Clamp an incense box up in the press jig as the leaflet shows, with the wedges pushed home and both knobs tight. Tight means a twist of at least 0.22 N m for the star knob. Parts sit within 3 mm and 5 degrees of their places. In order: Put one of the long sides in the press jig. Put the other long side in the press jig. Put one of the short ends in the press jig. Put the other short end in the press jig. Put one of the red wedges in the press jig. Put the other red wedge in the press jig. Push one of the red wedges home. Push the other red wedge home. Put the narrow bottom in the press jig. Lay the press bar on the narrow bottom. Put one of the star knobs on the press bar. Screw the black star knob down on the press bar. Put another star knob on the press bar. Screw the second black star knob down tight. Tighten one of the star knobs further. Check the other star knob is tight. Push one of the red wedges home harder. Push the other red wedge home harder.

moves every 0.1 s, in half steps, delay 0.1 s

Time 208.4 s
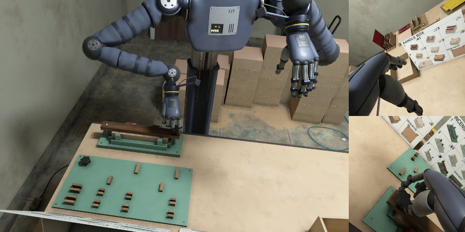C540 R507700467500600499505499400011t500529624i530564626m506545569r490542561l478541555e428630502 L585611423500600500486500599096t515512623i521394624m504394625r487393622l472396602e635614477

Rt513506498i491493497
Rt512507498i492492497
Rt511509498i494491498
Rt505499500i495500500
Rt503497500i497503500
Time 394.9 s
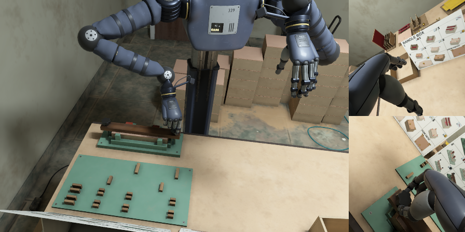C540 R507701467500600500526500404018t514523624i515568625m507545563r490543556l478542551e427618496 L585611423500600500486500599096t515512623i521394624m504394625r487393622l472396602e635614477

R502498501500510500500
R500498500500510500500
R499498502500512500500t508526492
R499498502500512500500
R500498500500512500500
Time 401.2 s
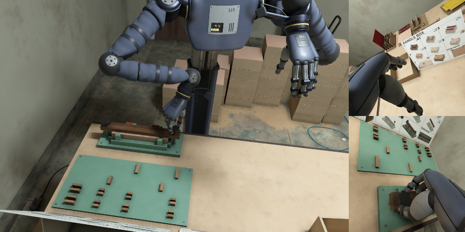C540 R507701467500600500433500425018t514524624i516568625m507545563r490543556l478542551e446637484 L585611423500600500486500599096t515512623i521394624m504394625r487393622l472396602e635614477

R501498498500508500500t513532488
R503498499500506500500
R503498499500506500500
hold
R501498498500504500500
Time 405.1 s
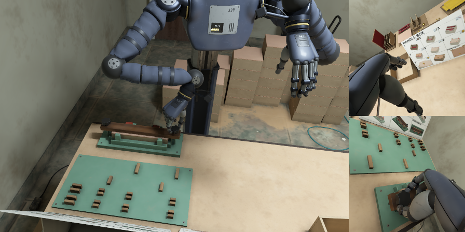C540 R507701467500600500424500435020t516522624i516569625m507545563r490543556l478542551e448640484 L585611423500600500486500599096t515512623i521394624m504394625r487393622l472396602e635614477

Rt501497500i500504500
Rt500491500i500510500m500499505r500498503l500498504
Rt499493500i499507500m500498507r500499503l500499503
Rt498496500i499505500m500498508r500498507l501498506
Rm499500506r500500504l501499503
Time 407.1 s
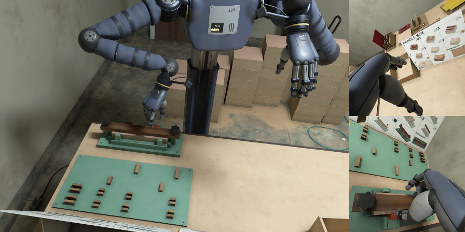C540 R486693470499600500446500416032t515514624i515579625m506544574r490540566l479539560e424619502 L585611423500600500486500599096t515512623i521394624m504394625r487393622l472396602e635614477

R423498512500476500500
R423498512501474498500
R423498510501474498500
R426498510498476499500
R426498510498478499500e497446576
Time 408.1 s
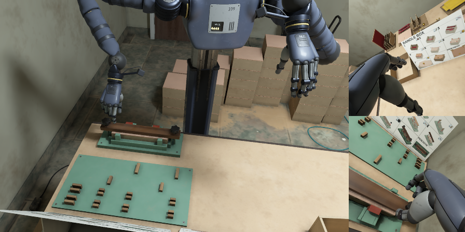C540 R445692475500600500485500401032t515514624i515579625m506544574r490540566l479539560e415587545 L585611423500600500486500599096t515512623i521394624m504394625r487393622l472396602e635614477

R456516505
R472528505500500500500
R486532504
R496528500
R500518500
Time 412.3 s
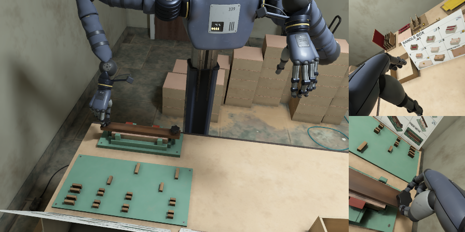C540 R434701477500600499473500404017t512525624i516569625m506545563r490543556l478542551e414591545 L585611423500600500486500599096t515512623i521394624m504394625r487393622l472396602e635614477

R499500502500504500500
hold
hold
R499498502500504500500t510526491
hold
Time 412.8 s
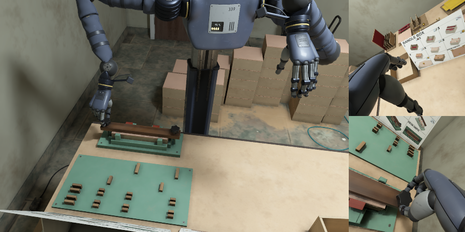C540 R434701477500600500471500404017t512525624i516569625m506545563r490543556l478542551e414591544 L585611423500600500486500599096t515512623i521394624m504394625r487393622l472396602e635614477

R499500502500504500500
hold
R499500502500504500500
hold
R500500500502504501500t511526491
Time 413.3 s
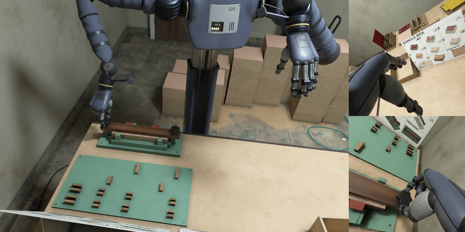C540 R434701477501600499470500405017t512525624i516569625m506545563r490543556l478542551e414591544 L585611423500600500486500599096t515512623i521394624m504394625r487393622l472396602e635614477

R500500500500500500500
hold
hold
Rt512526491
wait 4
Rt513527491
hold
Rt512524493i502477493
Rt505511498i500489498
Rt500499500i500501500
Rt500498500i500502500
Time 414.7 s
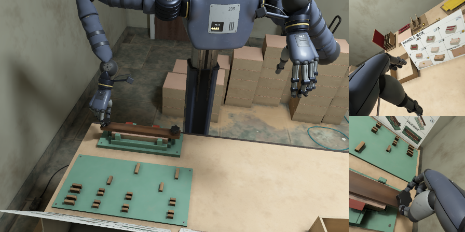C540 R434701477501600499471500404018t512524624i516569625m506545563r490543556l478542551e414591544 L585611423500600500486500599096t515512623i521394624m504394625r487393622l472396602e635614477

Rt500497500i500503500
Rt500497500i500503500
Rt502490500i500509500m500499504r500498502l500499501
Rt502492500m500499506r500499504l501498505
Ri499505500l500499504
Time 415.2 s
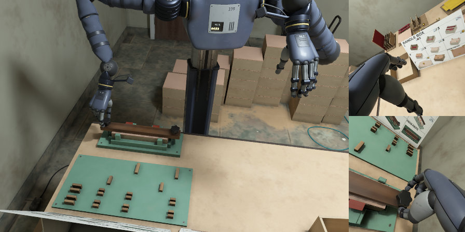C540 R434701477501600500470500405029t513517624i516577625m506545565r490541557l478541551e414591544 L585611423500600500486500599096t515512623i521394624m504394625r487393622l472396602e635614477

Rt501498500m500500506r500499506l500499503
Ri499500500m500500505l500500502
R500496500t501500501m500499505r500499505
R499490502r500500502l501500502
R501482503r500500502
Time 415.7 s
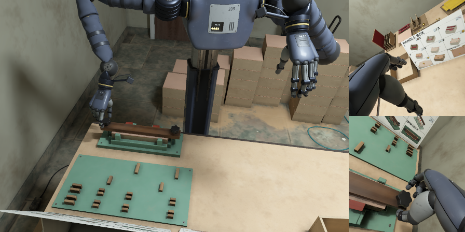C540 R434701477501600499470500405034t514513624i515580625m506544573r490540565l478540556e414591544 L585611423500600500486500599096t515512623i521394624m504394625r487393622l472396602e635614477

R502472501t500499500i500502500l500500502
R500458500500498500500t500490500i500510500
R496444503500494500500t500482500i500518500
R495436504500492500500t500476498i500523498l500500501
R495432509500490500500
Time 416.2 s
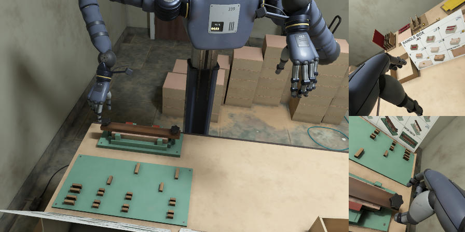C540 R434690477500600499472500404052t514501625i515593626m506543574r490540566l478540558e416585550 L585611423500600500486500599096t515512623i521394624m504394625r487393622l472396602e635614477

R495432513500490500500
R495432518500490500500l501499501
R493434521500490500500t501499500
R490438522500492500500
R493442521500492500500
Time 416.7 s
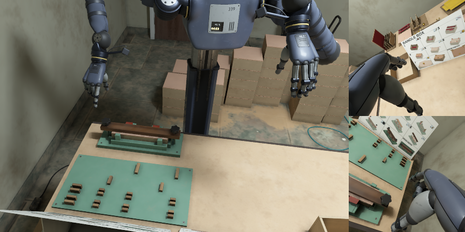C540 R432671482500600500481500402072t515487623i515605623m506543574r490540566l479539560e423566558 L585611423500600500486500599096t515512623i521394624m504394625r487393622l472396602e635614477

R495450518500492500500
R496464511
R496478507501498498500
R498490504
R497496501
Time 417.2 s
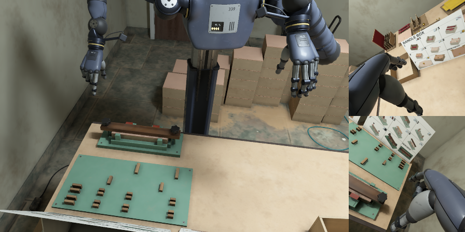C540 R431661485500600500486500401072t515487623i515605623m506543574r490540566l479539560e431552561 L585611423500600500486500599096t515512623i521394624m504394625r487393622l472396602e635614477

hold
hold
hold
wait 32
Rt509506502i501504499m500500503
Rt539530500i504512495m499503521r500497508l500500502
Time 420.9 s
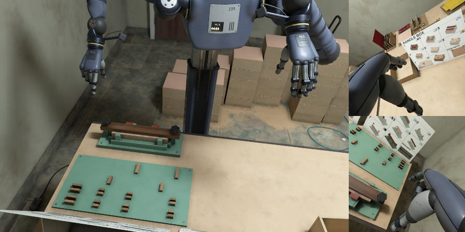C540 R431661485500600500486500401072t515487623i515606623m506543574r490540566l479539560e432552561 L585611423500600500486500599096t515512623i521394624m504394625r487393622l472396602e635614477

Rt558560486i507526485m497538549r498516541l498503521
Rt549584465i509531478m498591538r493563553l490528542
Rt509589452i508525480m499601510r493597529l481571532
Rt485562463i505513488r494591492l483577508
Rt484529481i502504496l487553488
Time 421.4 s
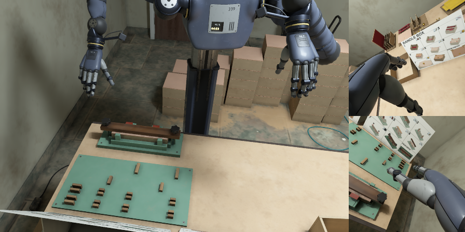C540 R431661485501600500486500401038t576584585i525639603m504635617r483612619l467583605e432552561 L585611423500600500486500599096t515512623i521394624m504394625r487393622l472396602e635614477

Rt489507498i499496504m500503497l498519488
Rt496492507i493473520m499470516r501490508l500500499
Rt489478513i491439528m500424511r503445521l503477512
Rt479464510i493419519m502403474r506406497l512436504
Rt468455499i497434505m503428455r507413458l516426475
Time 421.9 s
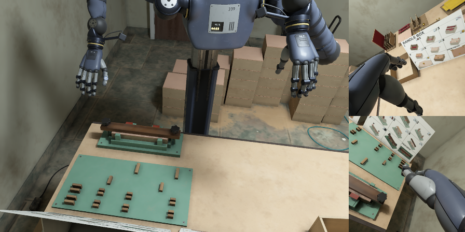C540 R431661485500600500486500401000t554587587i518602625m503595625r484610618l462604599e432552561 L585611423500600500486500599096t515512623i521394624m504394625r487393622l472396602e635614477

Rt472464493m502470459r507451450l512447458
Rt482477493i501487497r503488469l507482464
hold
Rt497497498i501496499m500500495r500500495l501500496e513500498
R504504502499498502500i500498499
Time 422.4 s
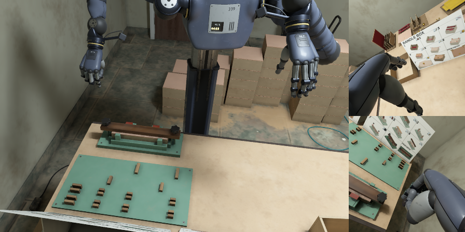C540 R431661485500600500486500401000t522545581i517549625m506544579r490540570l477539561e432552561 L585611423500600500486500599096t515512623i521394624m504394625r487393622l472396602e635614477

R508508502497498501500
R512516502493500501500
R521528503491500500500i500499500
R530540503488500500500i500500501
R540548502486500501500
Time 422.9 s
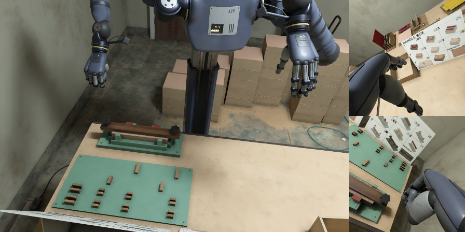C540 R434666486500600494486495401000t522545580i517548624m506544574r490540566l478538560e430560567 L585611423500600500486500599096t515512623i521394624m504394625r487393622l472396602e635614477

R548554499484500500500
R550558500484500500500
R551560503484500500500
R548560504484498500500
R539548503488498500500
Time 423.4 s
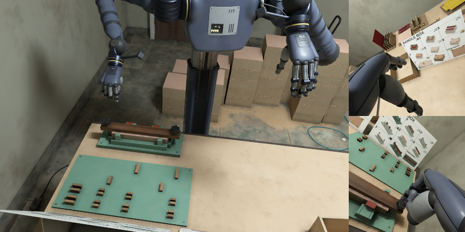C540 R447681485499598479487479403000t522544580i517547624m506544574r490540566l478538560e426591580 L585611423500600500486500599096t515512623i521394624m504394625r487393622l472396602e635614477

R524532502494500499500
R514522503
R512518502498500499500
R507520504499500502500e489504483
R499522506502502505500e451452418
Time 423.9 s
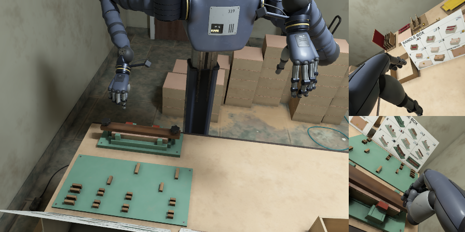C540 R453689485499597474487474404000t522544580i517547624m506544574r490540566l478538560e429607585 L585611423500600500486500599096t515512623i521394624m504394625r487393622l472396602e635614477

R512522500497500501500e429430360
R522536494495498497500e439458334
R523554492496498495500
R517552494
R509544496
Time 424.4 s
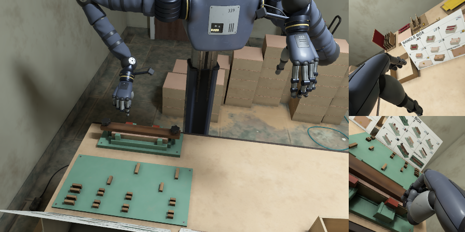C540 R456699485500596472488472405000t522544580i517547624m506544574r490540566l478538560e415598550 L585611423500600500486500599096t515512623i521394624m504394625r487393622l472396602e635614477

R504532500
R502518501
R500508500
hold
hold
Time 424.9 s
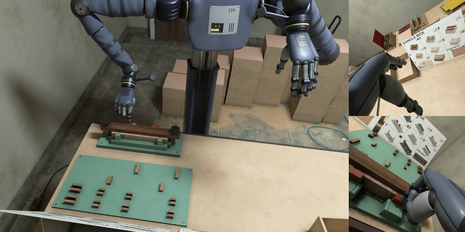C540 R457705485500596472487472405000t522544580i517547624m506544574r490540566l478538560e414602532 L585611423500600500486500599096t515512623i521394624m504394625r487393622l472396602e635614477

hold
R500502496
R500504491
hold
hold
hold
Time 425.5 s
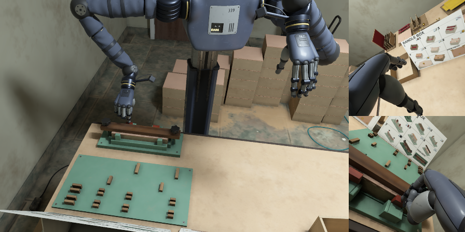C540 R457706483499596472487472405000t522544580i517547624m506544574r490540566l478538560e414602531 L585611423500600500486500599096t515512623i521394624m504394625r487393622l472396602e635614477

hold
R500504500
R500510500
R500512500
R499514502
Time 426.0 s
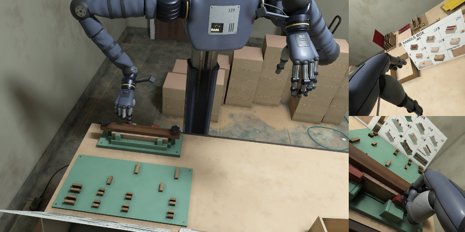C540 R457707483500596471487472405000t522544580i518546624m506544574r490540566l478538560e414603529 L585611423500600500486500599096t515512623i521394624m504394625r487393622l472396602e635614477

R499520502i500502501
R499524502
R498526499i499502501
R496530498
R496530498504500500500
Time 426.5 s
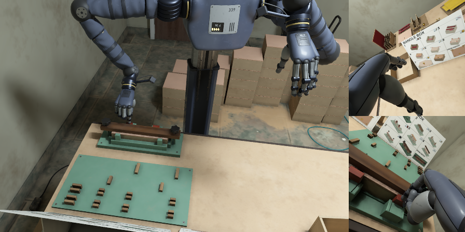C540 R457707484499595469487470406000t522544580i517547624m506544574r490540566l478538560e414604527 L585611424500600500486500599096t515512623i521394624m504394625r487393622l472396602e635614477

Ri499503501
R496530498
hold
R496532498
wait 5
R497512496504500500500
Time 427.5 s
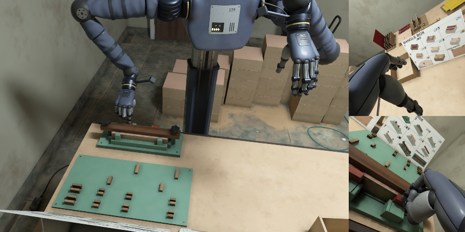C540 R457707484499595469487469406000t522544580i517548624m506544574r490540566l478538560e415604526 L585611424500600500486500599096t515512623i521394624m504394625r487393622l472396602e635614477

R499518497506500501500
R500510496504498500500i500501500
R504494502
R513478498e498486517
R523464499
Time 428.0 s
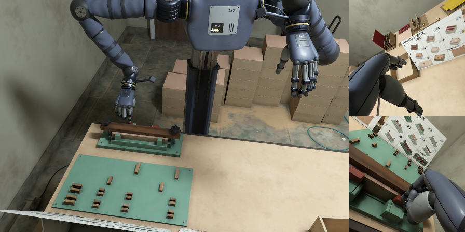C540 R458706483500596471487471405000t522544580i517547624m506544574r490540566l478538560e414603529 L585611423500600500486500599096t515512623i521394624m504394625r487393622l472396602e635614477

R538472498i500502501
R550488496
R557496492e510536448
R559498492i499500500e511544456
R558500493e514548462
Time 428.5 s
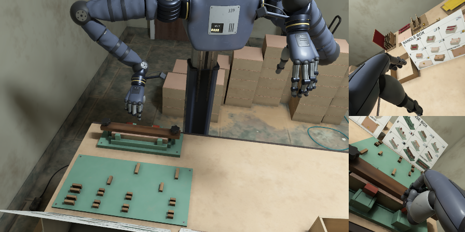C540 R470701482500596471487471405000t522544580i517548625m506544574r490540566l478538560e415606524 L585611423500600500486500599096t515512623i521394624m504394625r487393622l472396602e635614477

R557500495i500499500
R561506497e525556454
R556508490
R537516491
R523524492
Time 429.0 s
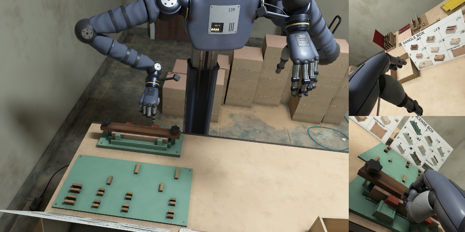C540 R485702480500596471487471405000t522544580i517547624m506544574r490540566l478538560e420619513 L585611423500600500486500599096t515512623i521394624m504394625r487393622l472396602e635614477

R511520497
R503514499
R500506500
hold
hold
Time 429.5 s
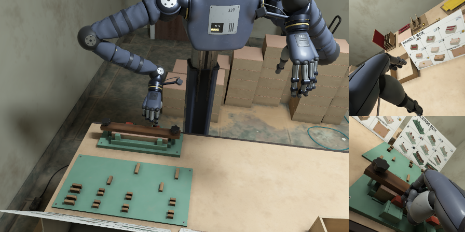C540 R487706479500596471487471405000t522544580i517547624m506544574r490540566l478538560e423624510 L585611423500600500486500599096t515512623i521394624m504394625r487393622l472396602e635614477

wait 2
R501506503
R500512504
R501514503
R499516502
R499520502
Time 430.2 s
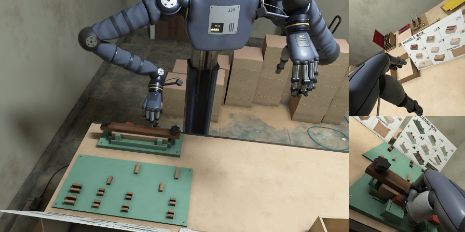C540 R487707480500596471487471405000t522544580i517547624m506544574r490540566l478538560e423625509 L585611423500600500486500599096t515512623i521394624m504394625r487393622l472396602e635614477

R499526502
R498530499
R498532499
hold
R498534499
